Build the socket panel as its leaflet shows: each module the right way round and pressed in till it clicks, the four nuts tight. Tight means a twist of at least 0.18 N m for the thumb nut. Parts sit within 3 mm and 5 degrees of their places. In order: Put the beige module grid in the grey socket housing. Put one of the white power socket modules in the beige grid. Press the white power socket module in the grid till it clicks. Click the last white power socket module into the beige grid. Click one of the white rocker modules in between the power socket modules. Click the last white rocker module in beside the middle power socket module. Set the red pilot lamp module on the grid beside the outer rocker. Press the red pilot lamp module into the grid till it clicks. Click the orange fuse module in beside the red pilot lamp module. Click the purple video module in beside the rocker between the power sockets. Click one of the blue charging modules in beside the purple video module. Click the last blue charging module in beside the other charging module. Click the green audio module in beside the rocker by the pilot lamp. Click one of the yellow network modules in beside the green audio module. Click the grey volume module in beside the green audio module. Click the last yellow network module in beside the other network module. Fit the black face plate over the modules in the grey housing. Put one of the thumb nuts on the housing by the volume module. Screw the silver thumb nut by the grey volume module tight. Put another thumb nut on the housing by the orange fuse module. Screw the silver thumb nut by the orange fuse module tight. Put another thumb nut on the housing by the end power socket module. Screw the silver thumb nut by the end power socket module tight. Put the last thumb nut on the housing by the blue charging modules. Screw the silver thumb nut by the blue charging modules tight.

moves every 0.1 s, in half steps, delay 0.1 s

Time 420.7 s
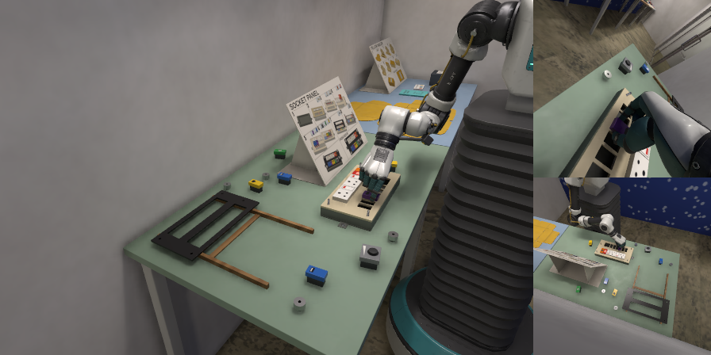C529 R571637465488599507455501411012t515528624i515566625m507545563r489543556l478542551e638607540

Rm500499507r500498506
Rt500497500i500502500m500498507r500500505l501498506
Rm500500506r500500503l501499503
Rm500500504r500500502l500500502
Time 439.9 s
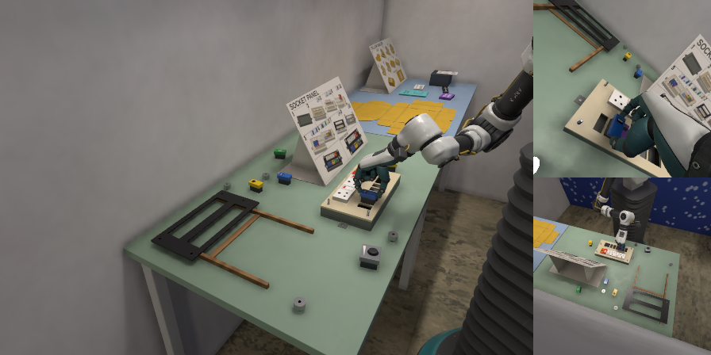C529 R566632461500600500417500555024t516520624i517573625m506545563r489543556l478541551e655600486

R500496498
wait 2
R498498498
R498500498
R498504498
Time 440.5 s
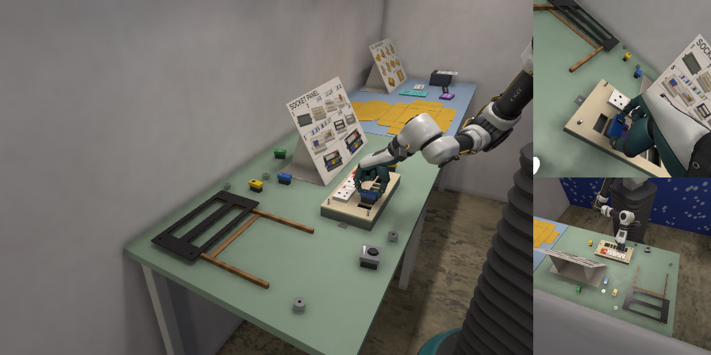C529 R566632461500600500417500555024t516520624i517573625m506545563r489543556l478541551e655600487

R501506496
R501506496
R501506496
R500506498
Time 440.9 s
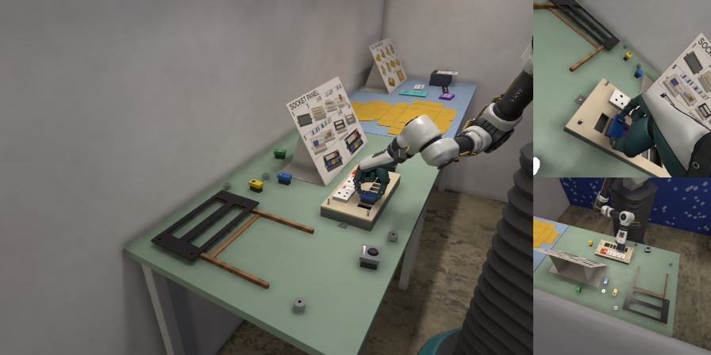C529 R566633461499600500417500555024t516520624i517573625m506545563r489543556l478541551e656601486

R500508498
R502510498
R500510498
R500508498
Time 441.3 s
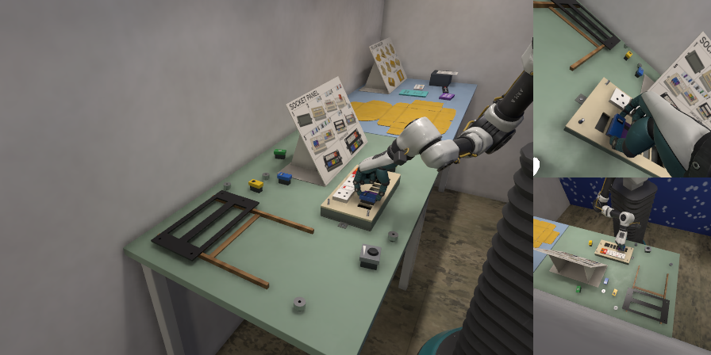C529 R566634461499600500417500555024t516520624i517573625m506545563r489543556l478541551e656601485

R501504496
hold
hold
hold
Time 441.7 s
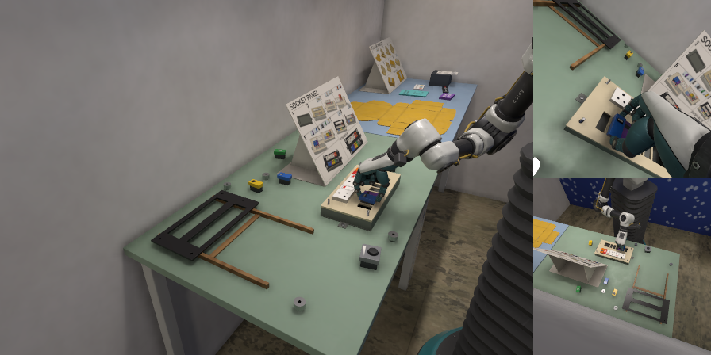C529 R566635461499600500417499555024t516520624i516573625m506545563r489543556l478541551e657601485

hold
R500502498
R500504498
hold
R500506498
R500508498
R502508498
R502510498
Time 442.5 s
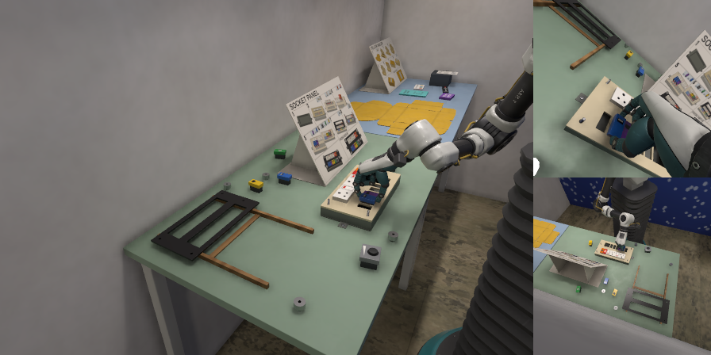C529 R566636461499600500417499555024t516520624i516573625m506545563r489543556l478541551e657601485

R500510498
R500512498
R500512498
R500512498
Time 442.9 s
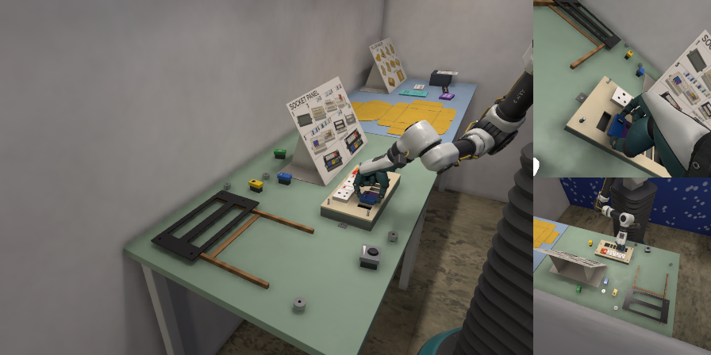C529 R566636461499600500417499555024t516520624i516573625m506545563r489543556l478541551e657601484

R500510498
hold
R500510498
hold
R500512498
hold
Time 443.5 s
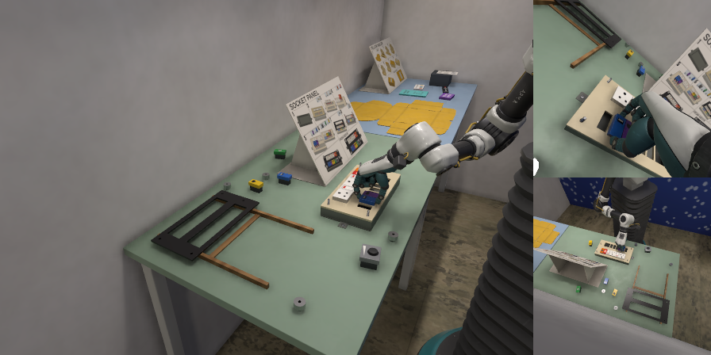C529 R566637461499600500417499555024t516520624i516573625m506545563r489543556l478541551e658602484

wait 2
R500510498
R500506498
R500504498
R500502500
R500500498
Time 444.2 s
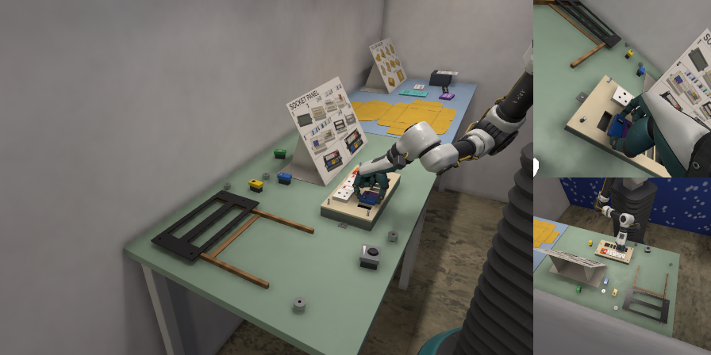C529 R565637461499600500417499555024t516520624i516573625m506545563r489543556l478541551e657602484

hold
R498502498
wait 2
R500498498
hold
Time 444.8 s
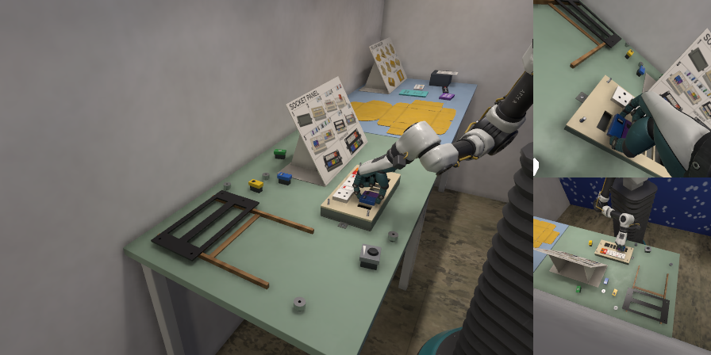C529 R565637461499600500417500555024t516519624i516573625m506545563r489543556l478541551e657602484

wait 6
Rt501521495i501479495
Rt500506499i500494499
Rt500499500i500501500
R500498498t501497500i501503500
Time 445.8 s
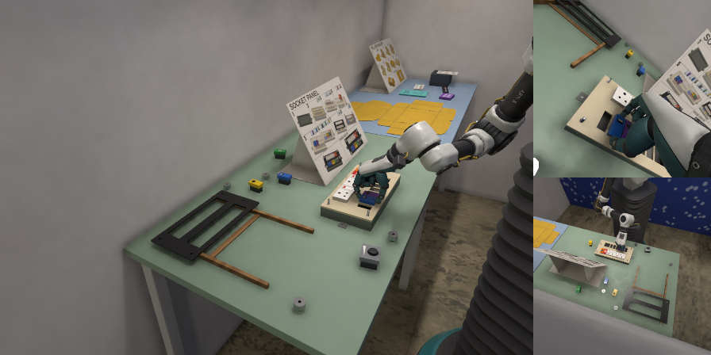C529 R565637461499600500417500555026t516519624i516574625m506545563r489543556l478541551e657602484

Rt501494500i501505500m500500501r500500501
Rt500494500i500507500m500499505l501498503
Rt499496500i499504500m500498507r500498506l501498506
Rt499499500m500499508r500499504l500499504
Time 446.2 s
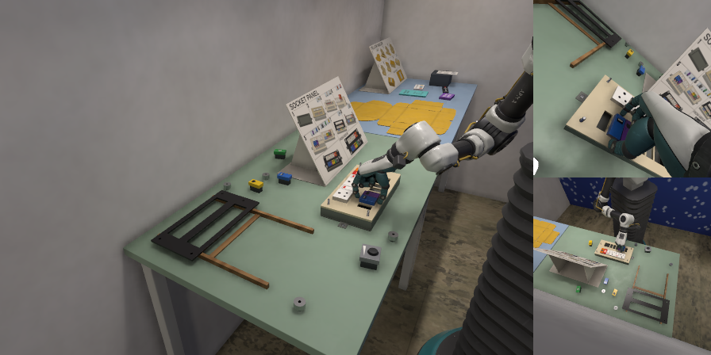C529 R566637461500600500417500555034t516513624i517580625m506544566r490543557l478540553e657602484

Rt499501500i499499500m500500506r500498506l500500502
Rr500499505l500500502
Rm500500502r501498503
R500494498r500500502
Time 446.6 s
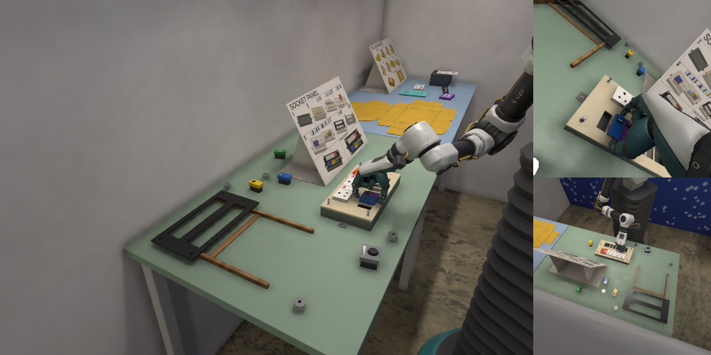C529 R566637461500600500417500555034t516513624i515580625m506544573r490540564l478539557e657602484

R501490496r500500501l500500502
R501482496
R501478496r500500501
R500476498l501500501
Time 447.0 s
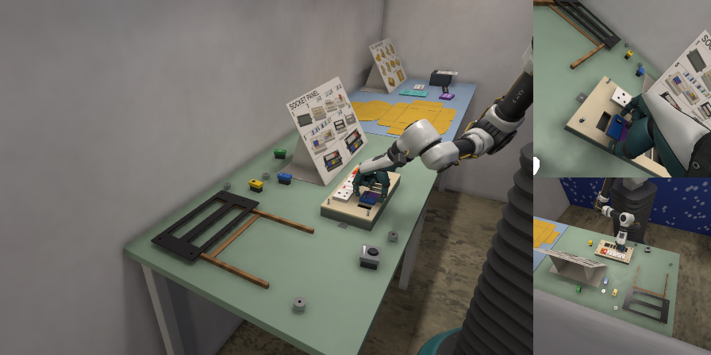C529 R566635461499600500417500555034t515513624i515580625m506543574r490540566l478539559e657601485

R498478498
hold
hold
hold
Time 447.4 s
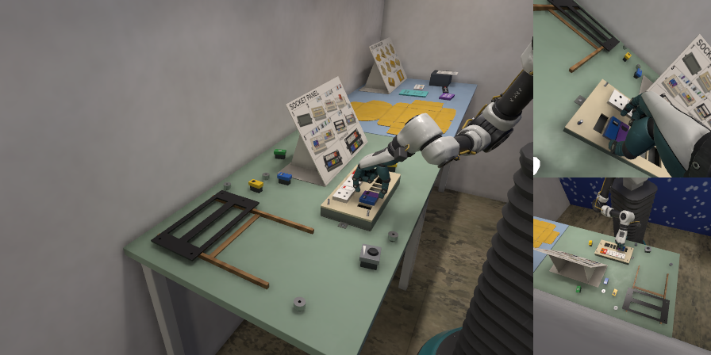C529 R566632461499600500417500555034t515513624i515580625m506543574r490540566l479539560e655600486

R496484499502500500500t500495500i500506500
R489472504504498501500
R471468512510496500500
R454474521518494500500
R438482529523494497500
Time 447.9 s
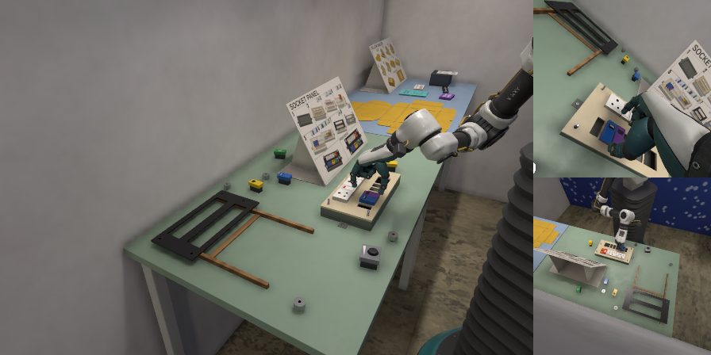C529 R563628462499600502416498554041t515509624i515585625m506543574r490540566l479539560e652599488

R428486537526496495500
R422492546524496495500
R421496550524496493500
R418498554522496493500
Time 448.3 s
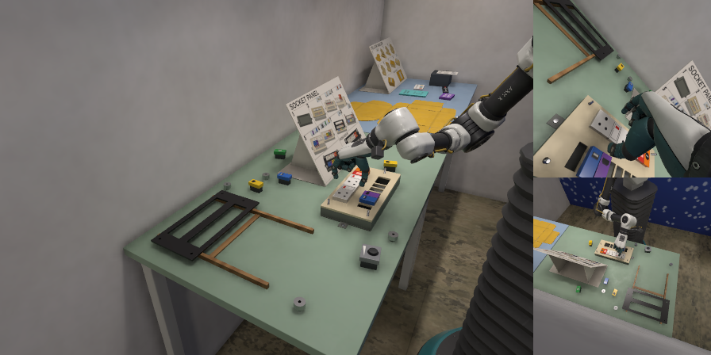C529 R550626470502598518414492551041t515508624i515586625m506543574r490540566l479539560e640599486

R417500551521498490500
R419502552517498489500
R421504552515498489500
R420508554512498490500
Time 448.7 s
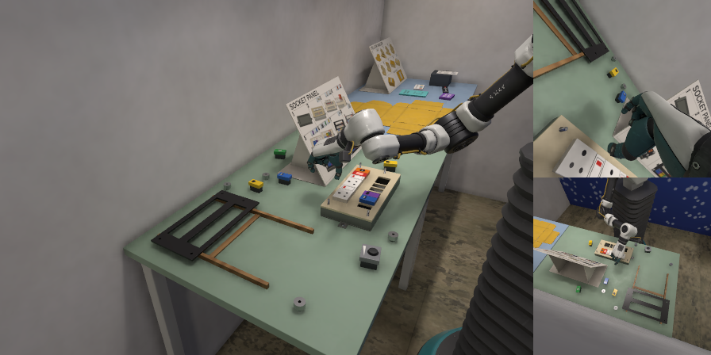C529 R534626482508595531413492548041t515508624i515586625m506543574r490540566l479539560e627598481

R422510555510498490500
R429510552508498492500
R438508550504498493500
R448506548
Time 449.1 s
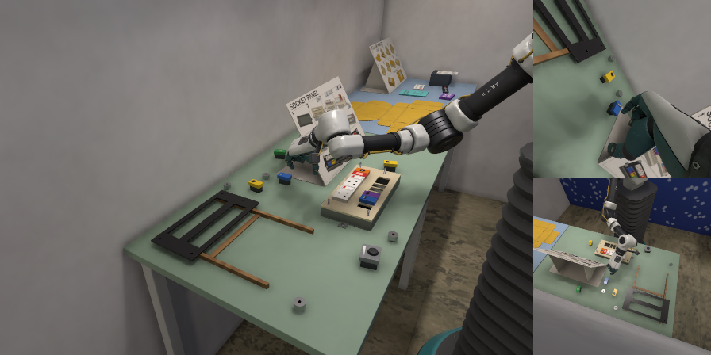C529 R519628493515592537412496547041t515508624i515586625m506543574r490540566l479539560e613594475

R457502548498500498500
R465502546496504501500
R471502541493506503500
R480504535493506503500
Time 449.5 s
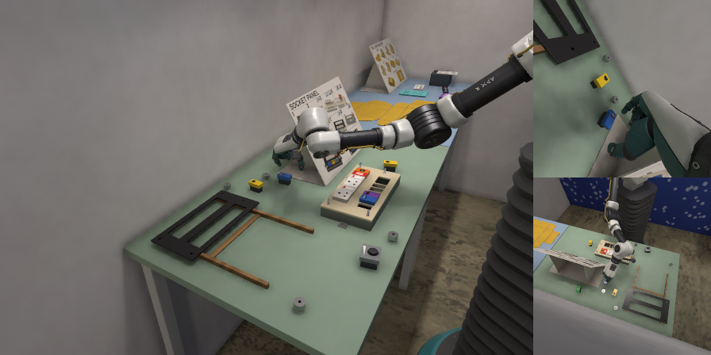C529 R510630502518591536412499547041t515508624i515586625m506543574r490540566l479539560e604588472

R488506528493504503500
R494510517495504503500
R498512508
R502508500
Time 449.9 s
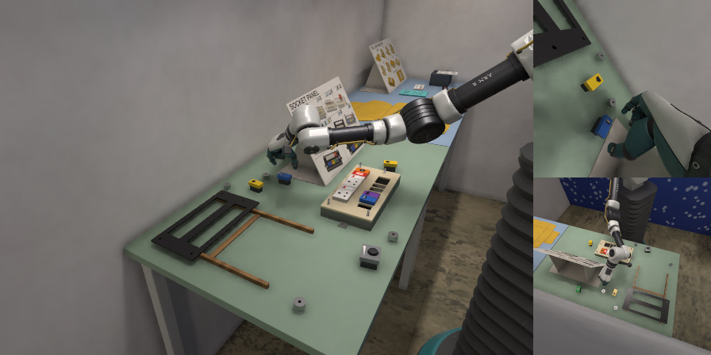C529 R507632508518593531414500550041t515508624i515586625m506543574r490540566l479539560e599584472

hold
hold
hold
hold
hold
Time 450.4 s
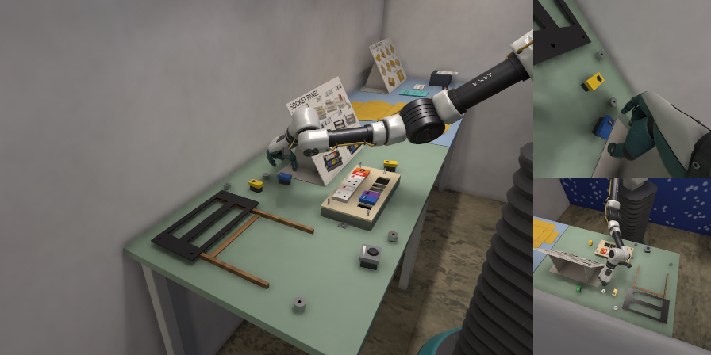C529 R507634509518593531414500551041t515508624i515586625m506543574r490540566l479539560e599584471

R504494499
R506494499
R506494501
hold
hold
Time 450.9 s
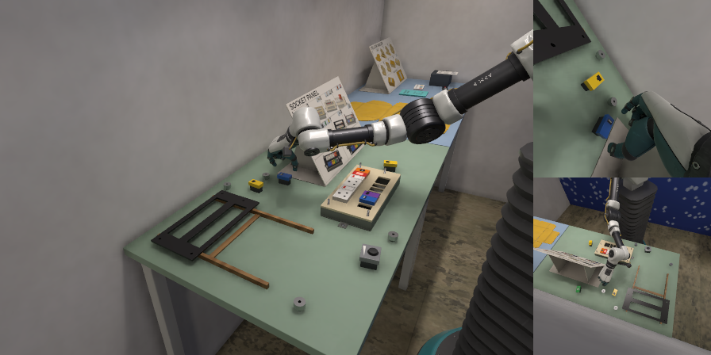C529 R507633509518593531414500551041t515508624i515586625m506543574r490540566l479539560e600585471

hold
R503506497
R501516494
R502524492
R501522494
